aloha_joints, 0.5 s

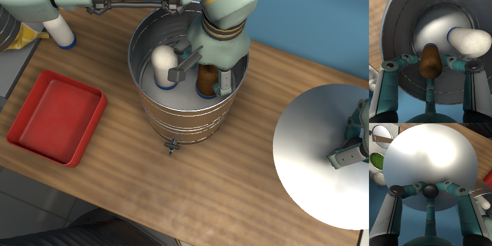R joints 102 36 -88 82 -125 125 93, 561 -232 365, 0 0 -100, 0 100 0, 22, tips 0 -20 146, 17 12 146, -14 9 146. L joints 98 4 -105 59 -106 99 130, 602 11 257, 0 0 -100, -30 95 0, 56, tips 0 36 146, 32 -18 147, -31 -18 147. Torso joints 439. Camera 368 -74 797, 21 13 -97, 54 -84 1
[1.709, 0.072, -1.825, 1.022, -1.857, 1.726, 2.263, 0.40, 0.000, 0.036, 0.146, 0.032, -0.018, 0.147, -0.031, -0.018, 0.147, 1.784, 0.634, -1.539, 1.434, -2.184, 2.175, 1.625, 0.15, 0.000, -0.020, 0.146, 0.017, 0.012, 0.146, -0.014, 0.009, 0.146, 0.439]

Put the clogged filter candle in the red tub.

[1.702, 0.071, -1.826, 1.019, -1.860, 1.721, 2.264, 0.32, 0.000, 0.031, 0.146, 0.027, -0.015, 0.146, -0.026, -0.015, 0.146, 1.785, 0.634, -1.539, 1.433, -2.184, 2.176, 1.624, 0.05, -0.002, 0.000, 0.136, -0.011, -0.003, 0.128, 0.012, -0.002, 0.130, 0.439]
